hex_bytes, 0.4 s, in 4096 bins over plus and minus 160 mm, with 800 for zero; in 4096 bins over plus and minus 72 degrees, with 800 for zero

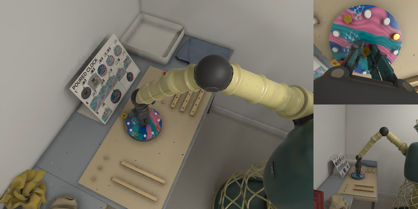R -88 1268 659, 1 100 0, 38 0 -93, 22. Base. Camera 1336, -1 86 51, 100 1 0

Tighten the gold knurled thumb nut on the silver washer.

8008008007F87FD87FE3C800800800
